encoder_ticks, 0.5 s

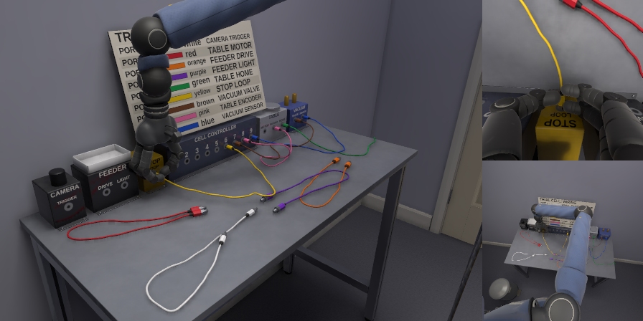R joints 86 32 -107 85 -70 -7 75, 857 -214 46, 7 -4 -100, 38 92 -1, 2, tips 0 -15 160, 15 7 162, -15 12 160. Torso joints 788. Camera 329 552 505, 33 -85 -41, -93 -36 0
3028,2412,831,3010,1253,1973,2903,2,0,-15,160,15,7,162,-15,12,160,788

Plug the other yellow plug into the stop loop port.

3029,2414,832,3013,1251,1973,2905,16,0,-22,160,15,19,161,-15,20,160,788
